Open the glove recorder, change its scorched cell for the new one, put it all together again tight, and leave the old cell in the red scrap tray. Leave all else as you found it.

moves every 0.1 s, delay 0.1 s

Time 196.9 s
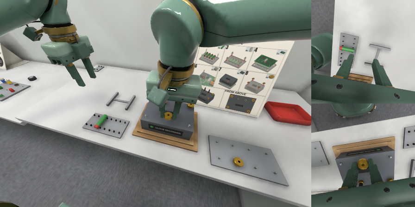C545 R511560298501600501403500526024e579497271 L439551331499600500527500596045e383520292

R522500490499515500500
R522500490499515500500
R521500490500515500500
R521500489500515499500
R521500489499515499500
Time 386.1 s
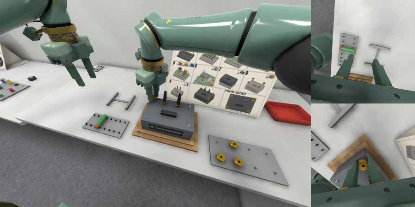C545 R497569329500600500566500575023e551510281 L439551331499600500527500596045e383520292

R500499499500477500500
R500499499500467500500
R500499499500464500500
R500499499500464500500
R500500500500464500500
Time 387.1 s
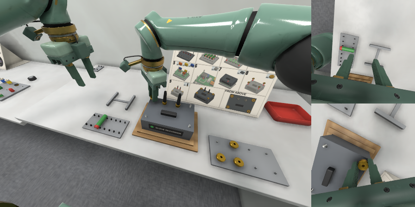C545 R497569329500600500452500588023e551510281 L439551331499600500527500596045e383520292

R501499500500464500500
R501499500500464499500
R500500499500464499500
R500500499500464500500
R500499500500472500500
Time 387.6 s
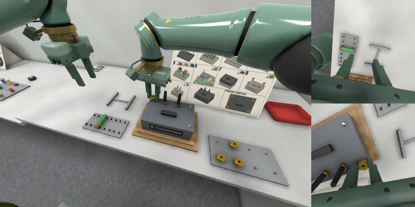C545 R497569330501600500405501530023e551510281 L439551331499600500527500596045e383520292

R500499500500487500500
hold
hold
R500499499500500500500
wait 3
R500498500
hold
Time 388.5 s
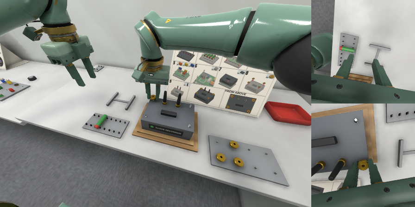C545 R497569330501600500402501519023e550510281 L439551331499600500527500596045e383520292

R500498499
R500498499
R500498500
R500498500
hold
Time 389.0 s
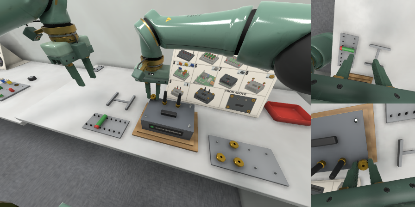C545 R497568330501600500402501519023e550509281 L439551331499600500527500596045e383520292

R500498499
hold
hold
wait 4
R500490500500500500504
R500479500
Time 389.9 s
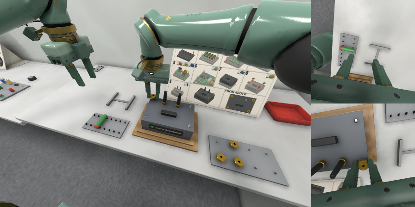C545 R497568330501600500402501519023e550509280 L439551331499600500527500596045e383520292

R500470499
R501465498
R505468496501503500500
R509475492501506500500
R516486488500510500500
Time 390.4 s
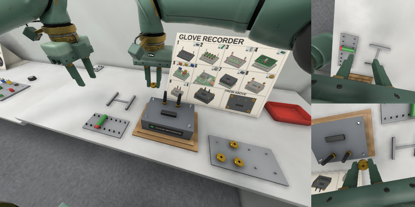C545 R499552329501600501402500522023e550500276 L439551331499600500527500596045e383520292

R522496485499513500500
R525500483499514501500
R526500482500515500500
R526499482500515500500
R526499483499515500500
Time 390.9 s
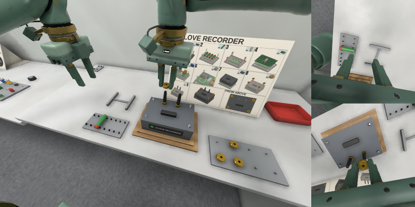C545 R511550320500600501411500546023e569495272 L439551331499600500527500596045e383520292

R526500483499515500500
R525500483499515500500
R525500483499515500500
R525499483500515499500
R525499483500515499500
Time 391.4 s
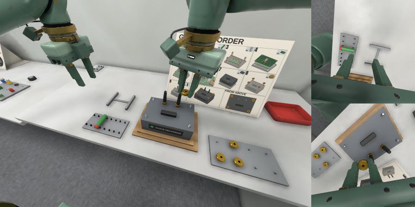C545 R525550311500600501428500569023e584494266 L439551331499600500527500596045e383520292

R525500482499515500500
R525501483499515500500
R525503483500514500500
R524510483500513500500
R523519484499512500500
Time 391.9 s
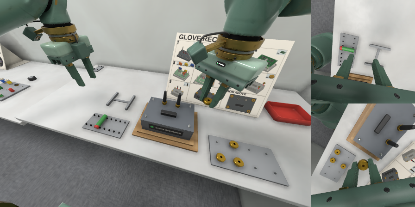C545 R538551303500600501448500586023e596494259 L439551331499600500527500596045e383520292

R522525484499512500500
R522527485500512499500
R521528485500511499500
R519529486500510500500
R513532491500507500500
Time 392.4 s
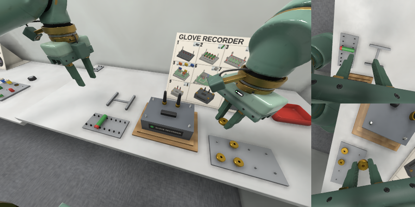C545 R551566293501600500471500596023e611504251 L439551331499600500527500596045e383520292

R506534495
R501530498e501511506
R500521499500500500500
R499510499
R500503499
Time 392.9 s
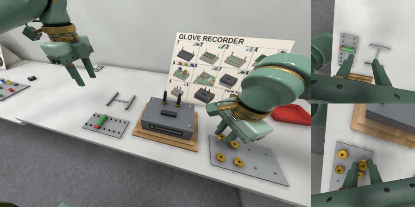C545 R554581291501600500475501597023e613510253 L439550331499600500527500596045e383520292

hold
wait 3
R500500500
R499502500
R499503500
R500503500
